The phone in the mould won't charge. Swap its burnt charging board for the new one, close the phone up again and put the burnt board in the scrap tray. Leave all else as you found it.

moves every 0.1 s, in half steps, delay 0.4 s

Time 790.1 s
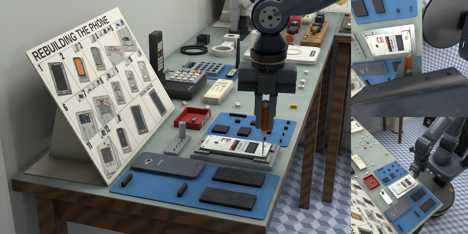C524 R545619498500600500600500492013e614513484

R502500500500388498500
R500498500500388498500
R500498500500388500500
R500500500500390502500
R502500500500388500500
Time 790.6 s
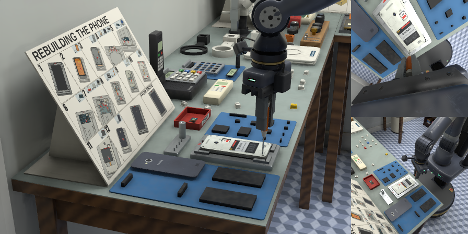C524 R545619498500600500557500582013e614513484

R502500500500390500500
R500498500500390500500
R500498502500390500500
R502500502500388500500
R502500502500388502500
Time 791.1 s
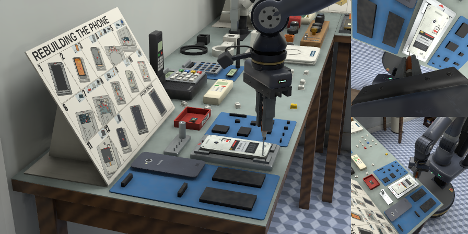C524 R545619498500600500457500590013e614514484

R502498500500388502500
R502498500500390500500
R502500502502388500500
R502500502500388500500
R502500502500390500500
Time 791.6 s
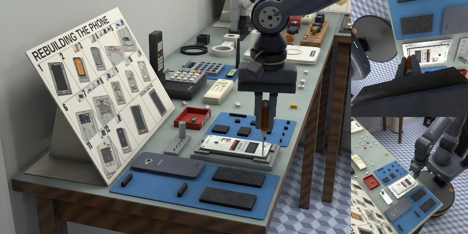C524 R545619498499600500400499508013e614513484

R500500502500396500500
R500506500500434500500
R500510500500486500500
R500508500500544500500
R500504500500588500500
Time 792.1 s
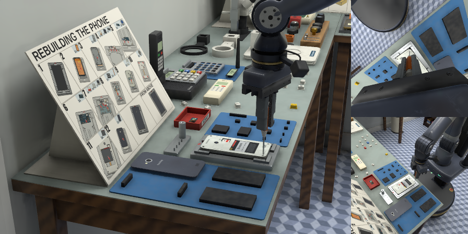C524 R545619498500600500442500418013e614513484

R500504500500608500500
R502504500500612500500
R502504500500612502500
R502504500498614502500
R500504500498614500500
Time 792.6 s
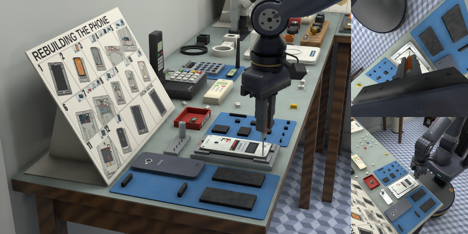C524 R545620498500600500424500435013e613514484

R500504500498614500500
R500504500500612500500
R500506502500614500500
R500504502498614500500
R500504500498612500500
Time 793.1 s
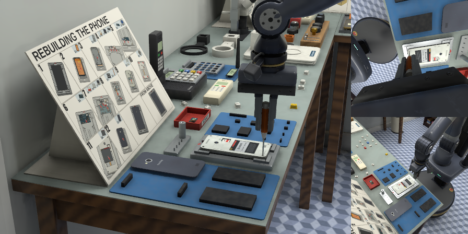C524 R545620498500600500405500532013e613514484

R500504500500614500500
R500504500500614500500
R502504502500614502500
R502504502500614502500
R500504502500614500500
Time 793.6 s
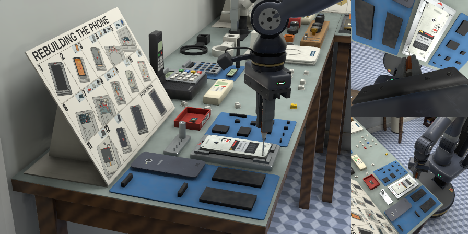C524 R545620498500600500481500598013e613514484

R500504502500616500500
R502504502500616500500
R502504502500618500500
R502504500500618500500
R502504500500616500500
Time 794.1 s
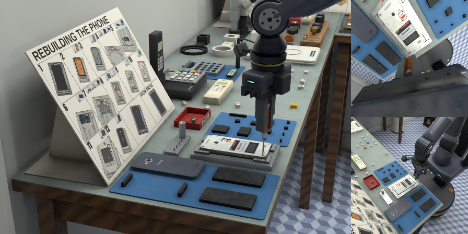C524 R545620498500600500574500567013e613514484

R502504500500614502500
R502504502500614502500
R500504502498616500500
R500502502498616500500
R500502500500616500500
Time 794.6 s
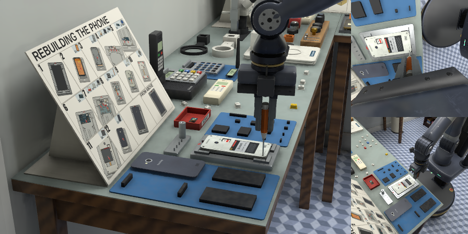C524 R545620498500600500595500469014e613514484

R500502500500608500500
R500502500500568500500
R502502502500528500500
hold
hold
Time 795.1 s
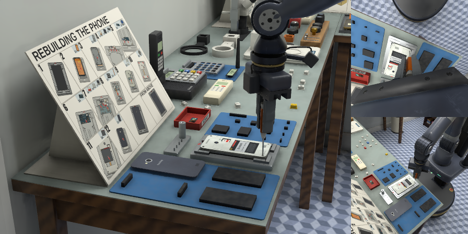C524 R545620498500600500521500402014e613514484

hold
hold
hold
R502500502502486500500
R502498502502468500500
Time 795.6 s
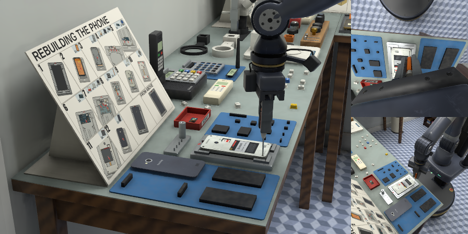C524 R545620498500600499501499400014e613514484

R502496502500450500500
R502496502500434500500
R500496502500420500500
R500496502500408500500
R500494502500400500500
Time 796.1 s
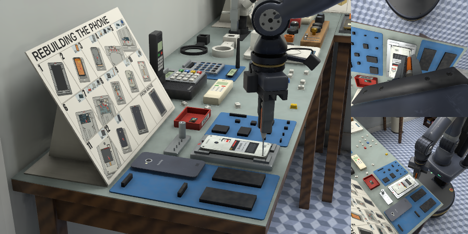C524 R545620498500600500518500402014e613514484

R502494502500404500500
R502498502500440500500
hold
R500500500500496500500
hold
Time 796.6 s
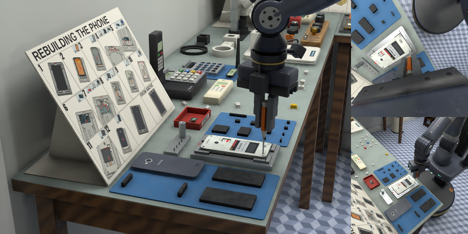C524 R545619498500600500585500447014e614513484

hold
R496498503500454500500
R491498504500406500500
R483498505500392500500
R477496509500390500500
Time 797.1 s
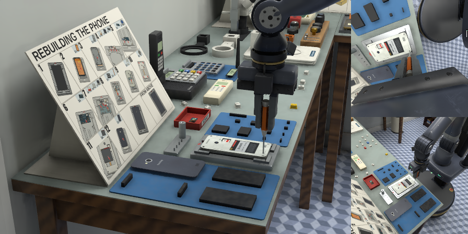C524 R545619498500600500593500463014e614513484

R472496512500390500500
R466498515500388500500
R462500516500388500500
R460500514500390500500
R458500514500388500500
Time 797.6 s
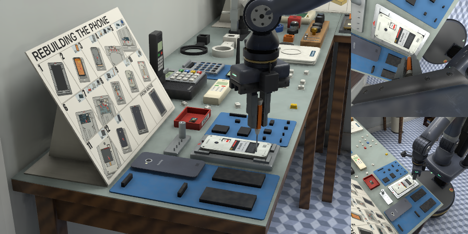C524 R541618500500600500588500547014e611514485

R458498516500388502500
R458498516500388502500
R458500516500388500500
R460500514500386500500
R464500513500388502500
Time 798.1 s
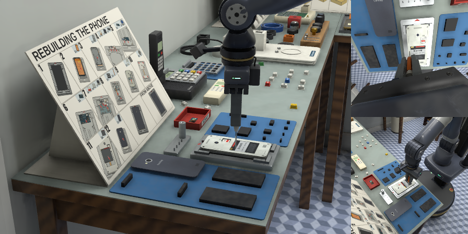C524 R530618504500600500503500600014e602518487

R470498514502388502500
R474500513502386500500
R480500510500388500500
R487500507500392500500
R496498503500412502500
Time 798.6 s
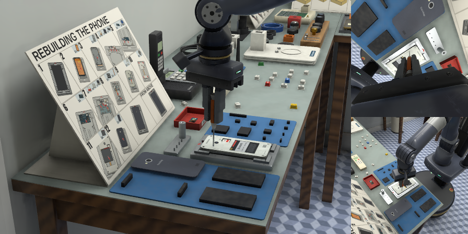C524 R519618508500600500415500553014e593522490

R500498500500434502500
R502500500500442500500
R502500502500444500500
R502500502500444500500
R502500502500446500500
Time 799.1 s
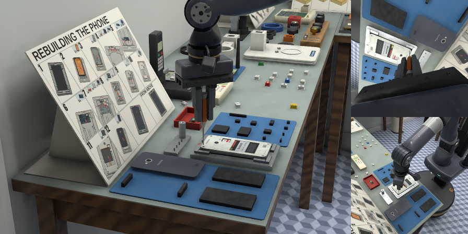C524 R515619509499600500407500463014e589524491

R500500500500446500500
R500500500500448500500
R502500500500468500500
R502498500500488500500
hold
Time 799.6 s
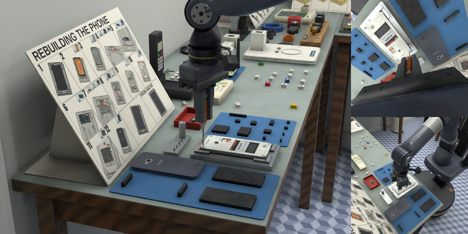C524 R515619510500600500439500421014e589524491

hold
R502504500
R504508499500508500500
R504506499500546500500
R502504500500588500500
